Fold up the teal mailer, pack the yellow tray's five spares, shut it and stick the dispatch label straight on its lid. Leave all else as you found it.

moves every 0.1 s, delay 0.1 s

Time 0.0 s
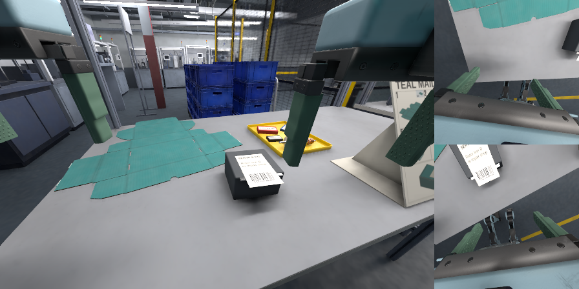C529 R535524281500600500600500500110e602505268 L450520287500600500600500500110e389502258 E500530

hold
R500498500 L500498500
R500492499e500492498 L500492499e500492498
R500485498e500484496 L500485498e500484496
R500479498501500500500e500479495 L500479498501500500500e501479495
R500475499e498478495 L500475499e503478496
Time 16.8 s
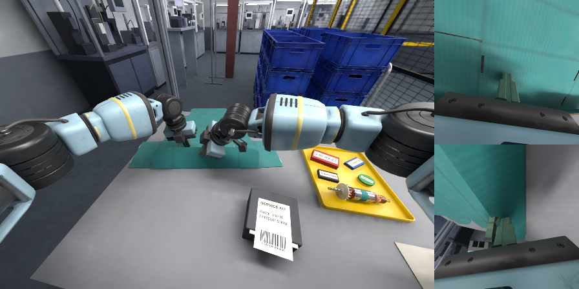C541 R485594344451582531498534406000e580537293 L471606362519598512598482496000e416545293 E500541

R509473485504507484500
R506477482505507483520
R505487477504507483500
R504497472504507484536
R503502468504507484500
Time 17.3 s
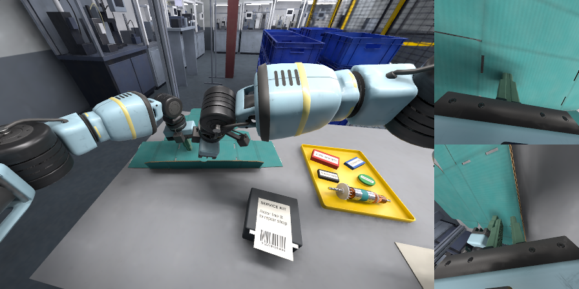C541 R489583334481589542498542409025e573518291 L471605362519598512598482496000e416545293 E500541

R503503469504507485500
R502502481503505490500
hold
hold
hold
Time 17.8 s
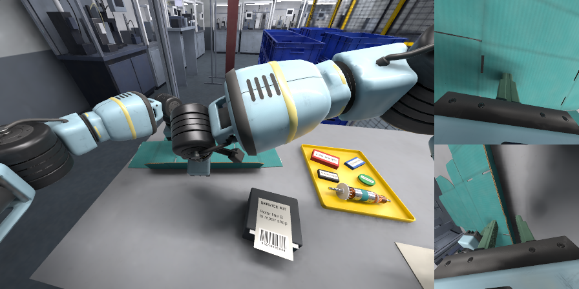C541 R491583323501588547498548412039e563511289 L471605362519598512598482496000e416545293 E500541

R500512508499499500500 L500497497
R501523515498499500500 L499482497
R501528516498499500500e497516506 L492462500499500502500e497478499
R501527515499499500500e496515505 L483451500498499503500e497471498
R501526514499498500500e496517505 L477451496497499503500e493472495
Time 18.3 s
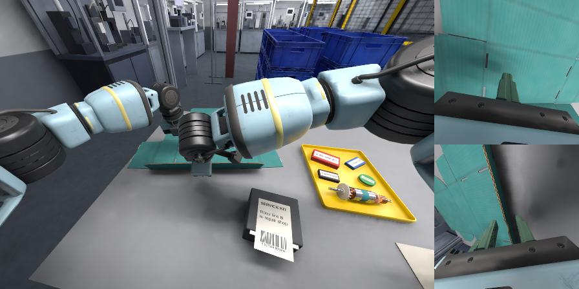C541 R491593329500589545499545411039e562516290 L468594361516598510599484496000e415540292 E500541

R501525513498499500461 L472459492497499504500
R500516508 L470471490498499504500
L471482489498499503500
R500500500 L471490488498499502500
L470494487498499502500
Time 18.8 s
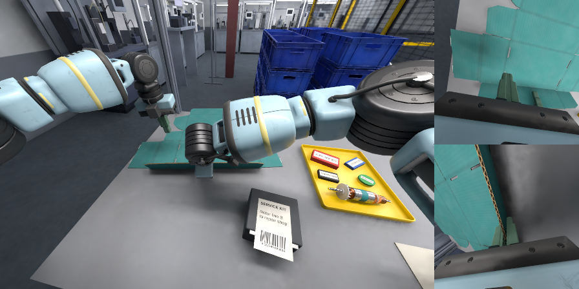C541 R491602333500590544500544410003e561523293 L452577356510599506600490499000e405530287 E500541

L469495487499499502500
L469494486499500502500e476495487
R500500500496500501500 L468494485498500503500e478493486
R500500501493500501500 L470495487
R500500501494500500500 L481497492499499501500
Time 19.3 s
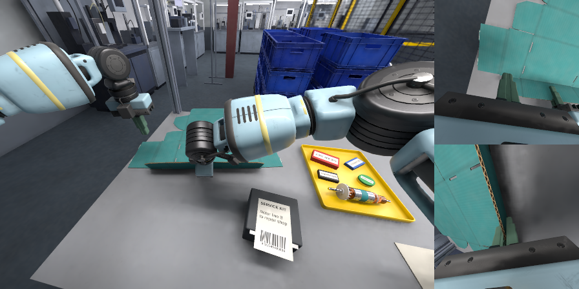C541 R492601333499592540500540408003e561523293 L436574349506600504600494500000e394528282 E500541

R500500501498500500500
hold
hold
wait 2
R500499500
hold
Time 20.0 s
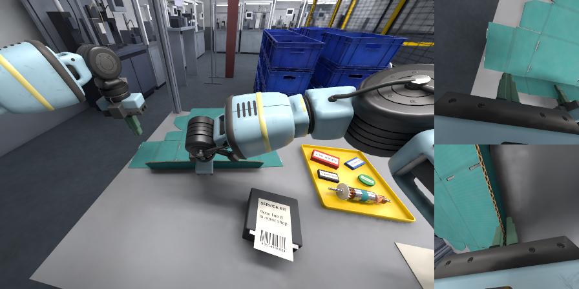C541 R492601333500593537501537407003e561524293 L433574347505600504600495501000e391527279 E500541

hold
hold
Re502504501
Re506514503
Re508521505
